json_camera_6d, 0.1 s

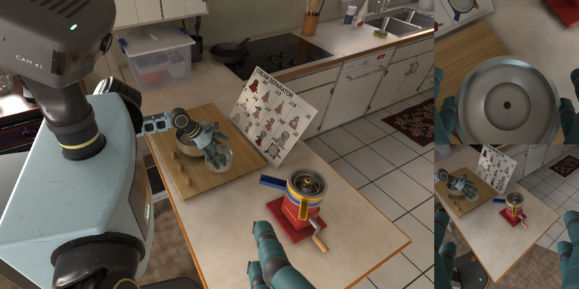R 97 97 192, 23 -18 96, 97 14 -21, 112, tips 19 -66 131, 19 66 131, -19 66 131, -19 -66 131. L 18 30 1038, 68 56 46, -8 69 -72, 112, tips 18 71 128, 19 -71 129, -19 -62 132, -19 65 130. Base. Camera 864, 0 -72 -69
{"right": {"position": [0.097, 0.097, 0.192], "rotation": [0.096, -0.973, -0.208, 0.968, 0.140, -0.210], "gripper": 0.112, "thumb": [0.019, -0.066, 0.131], "index": [0.019, 0.066, 0.131], "middle": [-0.019, 0.066, 0.131], "ring": [-0.019, -0.066, 0.131]}, "left": {"position": [0.018, 0.030, 1.038], "rotation": [0.726, -0.455, -0.516, -0.079, 0.689, -0.720], "gripper": 0.112, "thumb": [0.018, 0.071, 0.128], "index": [0.019, -0.071, 0.129], "middle": [-0.019, -0.062, 0.132], "ring": [-0.019, 0.065, 0.130]}, "base": [0.000, 0.000, 0.000]}

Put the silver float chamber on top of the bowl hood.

{"right": {"position": [0.097, 0.097, 0.192], "rotation": [0.096, -0.973, -0.209, 0.968, 0.141, -0.210], "gripper": 0.112, "thumb": [0.019, -0.066, 0.131], "index": [0.019, 0.066, 0.131], "middle": [-0.019, 0.066, 0.131], "ring": [-0.019, -0.066, 0.131]}, "left": {"position": [0.024, 0.027, 1.029], "rotation": [0.726, -0.451, -0.520, -0.088, 0.689, -0.720], "gripper": 0.112, "thumb": [0.018, 0.071, 0.128], "index": [0.019, -0.071, 0.128], "middle": [-0.019, -0.046, 0.136], "ring": [-0.019, 0.049, 0.134]}, "base": [0.000, 0.000, 0.000]}
